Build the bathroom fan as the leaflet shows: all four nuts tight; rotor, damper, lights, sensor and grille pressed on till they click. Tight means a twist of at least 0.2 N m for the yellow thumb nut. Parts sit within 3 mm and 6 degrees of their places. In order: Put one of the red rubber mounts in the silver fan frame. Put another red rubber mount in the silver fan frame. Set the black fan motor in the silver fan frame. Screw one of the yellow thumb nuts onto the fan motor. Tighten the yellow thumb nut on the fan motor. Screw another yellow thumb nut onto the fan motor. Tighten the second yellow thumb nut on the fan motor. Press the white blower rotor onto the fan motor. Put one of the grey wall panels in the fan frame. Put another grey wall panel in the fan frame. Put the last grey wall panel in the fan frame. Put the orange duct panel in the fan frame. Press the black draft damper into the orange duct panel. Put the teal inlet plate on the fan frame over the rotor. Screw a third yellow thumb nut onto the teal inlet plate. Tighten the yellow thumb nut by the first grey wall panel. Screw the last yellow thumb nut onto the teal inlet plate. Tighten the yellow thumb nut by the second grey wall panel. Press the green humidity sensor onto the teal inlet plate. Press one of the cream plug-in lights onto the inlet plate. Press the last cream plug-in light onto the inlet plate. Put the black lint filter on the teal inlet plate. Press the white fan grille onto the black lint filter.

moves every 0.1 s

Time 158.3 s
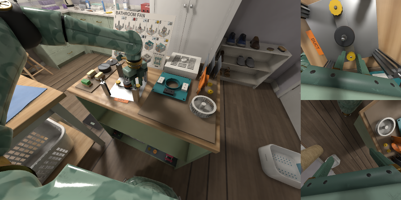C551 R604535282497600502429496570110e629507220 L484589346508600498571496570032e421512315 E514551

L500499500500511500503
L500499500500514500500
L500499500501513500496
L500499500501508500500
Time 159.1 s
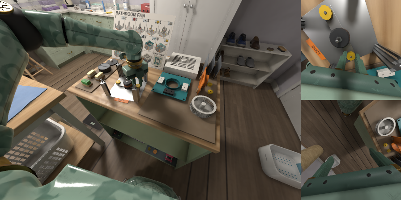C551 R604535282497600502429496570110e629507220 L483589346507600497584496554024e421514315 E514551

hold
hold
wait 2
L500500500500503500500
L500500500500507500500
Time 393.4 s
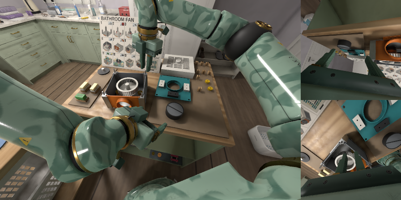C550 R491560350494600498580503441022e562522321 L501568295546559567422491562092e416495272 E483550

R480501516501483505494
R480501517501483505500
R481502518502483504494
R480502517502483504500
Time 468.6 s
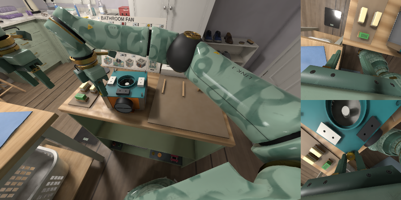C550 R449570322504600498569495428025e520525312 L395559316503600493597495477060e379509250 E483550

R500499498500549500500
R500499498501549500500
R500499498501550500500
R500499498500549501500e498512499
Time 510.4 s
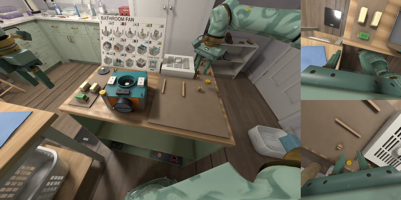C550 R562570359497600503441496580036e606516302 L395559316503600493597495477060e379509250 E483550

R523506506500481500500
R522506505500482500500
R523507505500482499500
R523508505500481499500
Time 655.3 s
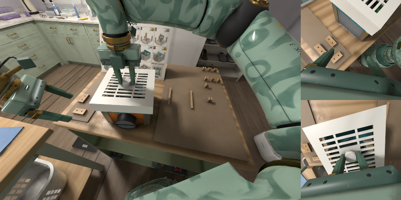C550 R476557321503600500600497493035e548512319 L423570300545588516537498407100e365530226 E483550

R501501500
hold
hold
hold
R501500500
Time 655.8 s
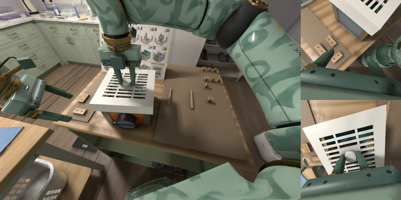C550 R476557321503600500600497493035e549512319 L423570300545588516537498407100e365530226 E483550

R501502499
R500503499
R500503499
hold
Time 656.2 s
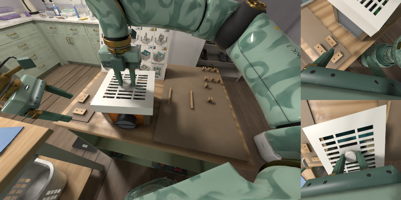C550 R476559321503600501600497493035e548513319 L423570300545588516537498407100e365530226 E483550

hold
hold
R501500500
R501502500
R501503500
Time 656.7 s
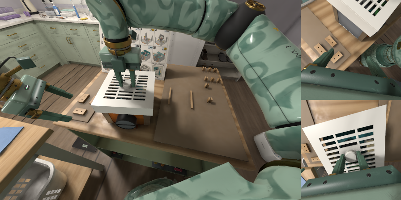C550 R476559321503600500600497493035e549513319 L423570300545588516536498407100e365530226 E483550

R500502500
hold
R501499500
hold
hold
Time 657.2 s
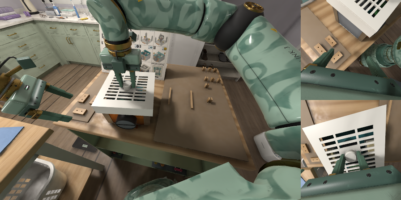C550 R476560321503600500600497493035e549514320 L423570300545588516537498407100e365530226 E483550

R501500500
R501501500
R501502500
R501502500
R501502500
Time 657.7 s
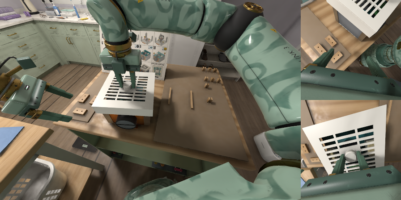C550 R476561321504600501600496493035e549514320 L423570300545588516537498407100e365530227 E483550

R501502501
hold
hold
hold
hold
hold
hold
hold
R501503501
R501504501
R501505501
R501507501
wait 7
R502509501
R502510501
R502511501
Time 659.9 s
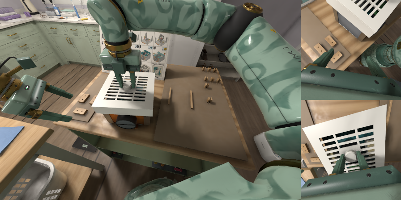C550 R476561321503600501600497493035e548514320 L423570300545588516536498407100e365530227 E483550

R502513501
hold
hold
R502510501500500499500
R501507501
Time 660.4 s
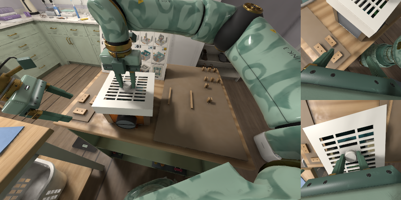C550 R476561321503600501600497493035e549514320 L423570300545588516537498407100e365530227 E483550

R501504501
R502501501
R502499501
R502497501
R502496501
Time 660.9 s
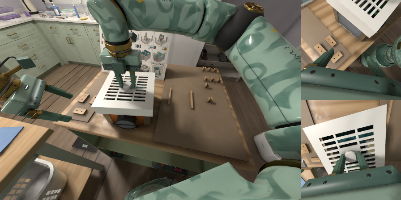C550 R476560321503600501600497493035e549514320 L423570300545588516536498407100e365530226 E483550

R502495501
hold
hold
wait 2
R501499500
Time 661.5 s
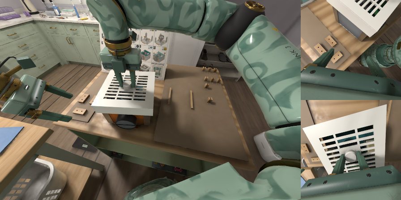C550 R476560321503600501600497493035e549514319 L423570300545588516537498407100e365530226 E483550

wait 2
R501496500
R501492500
R501489500
R501487500
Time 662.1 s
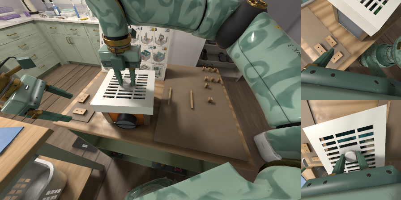C550 R476558321504600500600496493035e548512319 L423570300545588516536498407100e365530226 E483550

R501488500
R501490499
hold
R500497499
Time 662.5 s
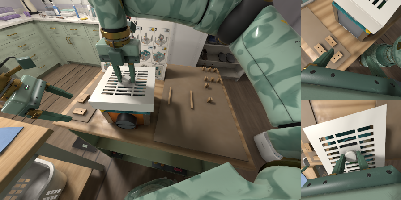C550 R476554321504600501600496493035e548510318 L423570300545588516536498407100e365530226 E483550

hold
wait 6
R500500499
R500502499
R500504499
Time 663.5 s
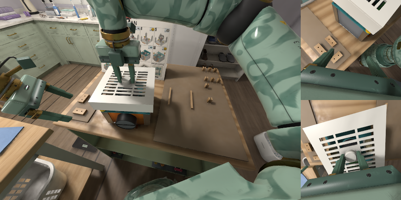C550 R476555321504600501600496493035e548510318 L423570300545588516537498407100e365530226 E483550

R501505500
R501505500
R501505499
R501506499
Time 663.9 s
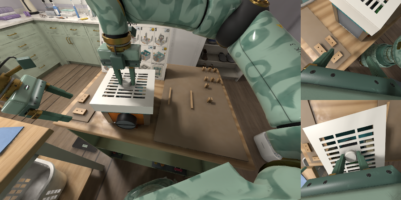C550 R476557321503600501600497493035e549512319 L423570300545588516536498407100e365530227 E483550

R501506500
R500503500
hold
R501499499
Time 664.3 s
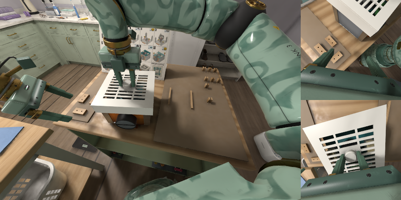C550 R476559321504600501600496493035e548513319 L423570300545588516537498407100e365530226 E483550

hold
hold
R501500499
hold
R501500500
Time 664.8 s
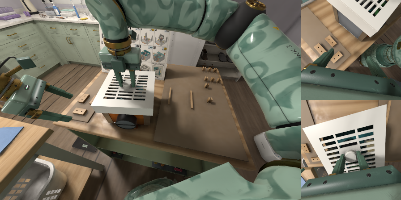C550 R476559321503600501600497493035e549513319 L423570300545588516537498407100e365530226 E483550

hold
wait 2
R501500499
R501501499
R501501500
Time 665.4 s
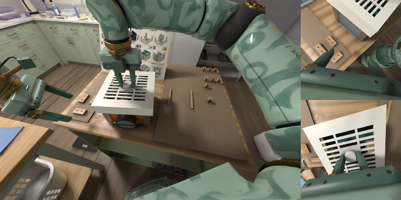C550 R476560321503600501600497493035e549513319 L423570300545588516537498407100e365530226 E483550

hold
hold
hold
R501500499
R501501499
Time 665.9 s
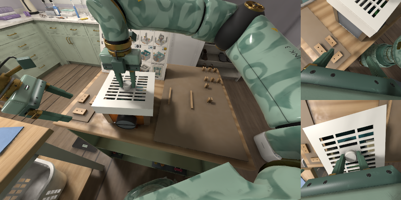C550 R476560321503600501600497493035e549514319 L423570300545588516536498407100e365530226 E483550

hold
hold
R500501500
R500502500
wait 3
R501503500
R501504500
R501506500
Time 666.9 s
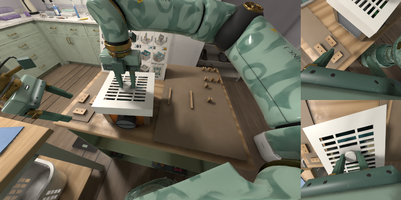C550 R476561321503600501600497493035e548514320 L423570300545588516537498407100e365530227 E483550

R501508500
R501510500
R501511500
R501512500
R501513500
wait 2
R501511500
R501509500
R501506499
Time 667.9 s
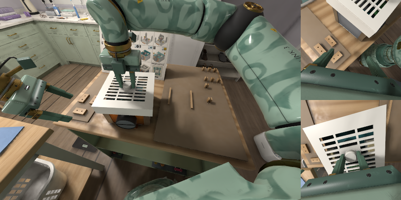C550 R476561321503600501600497493035e548514320 L423570300545588516536498407100e365530227 E483550

R501503499
R501501500
R501500500
R501499500
R501498500
hold
hold
R501497500
hold
hold
R501496500
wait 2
R501495501
hold
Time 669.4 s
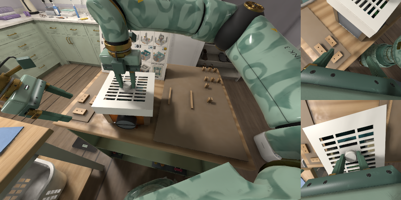C550 R476561321503600501600497493035e549514319 L423570300545588516537498407100e365530226 E483550

hold
R501496500
R501498500500500500521
hold
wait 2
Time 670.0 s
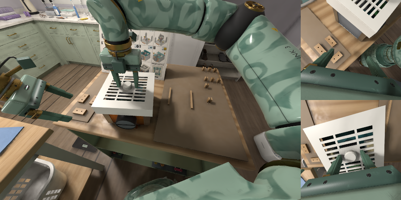C550 R476560321503600501600497493056e549514319 L423570300545588516537498407100e365530226 E483550

hold
hold
hold
R501497500
R500492500
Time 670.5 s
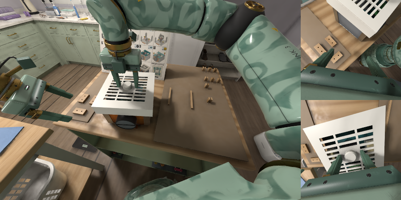C550 R476560321503600501600497493056e549513319 L423570300545588516536498407100e365530226 E483550

R500486500
R501480499
R505472499
R510468500500500500505
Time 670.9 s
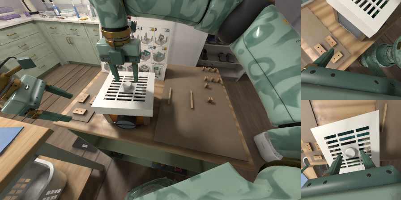C550 R477552321503600501600497493056e549508318 L423570300545588516536498407100e365530226 E483550

R519470500500501500500
R528476499500502500500
R535484499500503500500 L498498499
R538490499500503500500 L495496498
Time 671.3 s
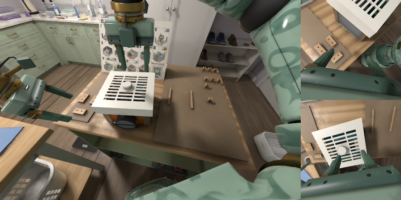C550 R487542321503600501600497491061e559502316 L422570300545588516536498407100e365530226 E483550

R539493499500503499500 L492494497
R539493499500503499503 L490493497
R539494499500503499500 L489493496
R539494499500503499505 L489493496
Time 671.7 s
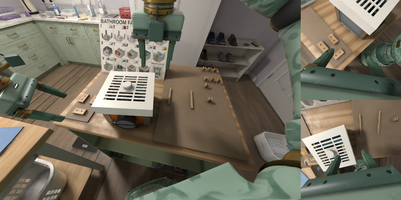C550 R503539321503600501599497486064e574502314 L418568299545588516537498407100e364529223 E483550

R539494499500503500500 L489493496
R539494499499503500500 L489492496
R539494499499503499500 L489493496
R537494499500502499504 L489494496
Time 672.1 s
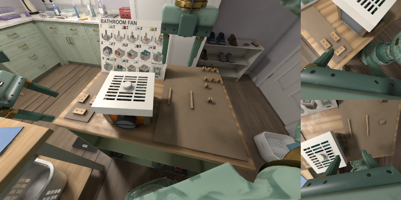C550 R520536321503600500598497482066e589502308 L413565297545588516536498407100e364529220 E483550

R531495499500502499500 L488493496
R525496499500502499500 L489492496
R517497500 L491494497
R510499500 L493496498
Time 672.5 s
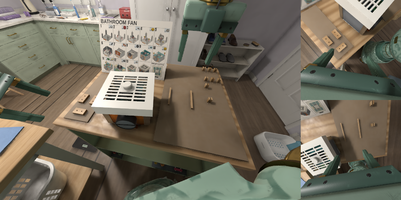C550 R530535321503600501598497480070e598503303 L409562296545588516537498407100e363528218 E483550

R504499500
R501499500
hold
hold
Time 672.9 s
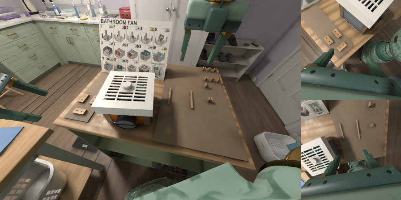C550 R532534321504600501598496480070e598503303 L408562296545588516536498407100e363528218 E483550

hold
hold
hold
hold
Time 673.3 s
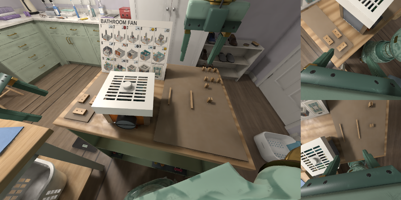C550 R531534321504600501598496480070e598503303 L408562296545588516536498407100e363528218 E483550

hold
hold
hold
hold
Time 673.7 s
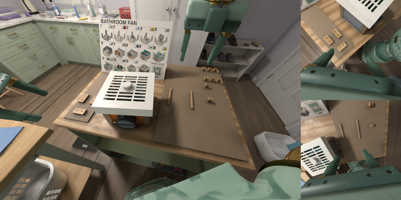C550 R531534321504600501598496480070e598503303 L408562296545588516536498407100e363528218 E483550

done
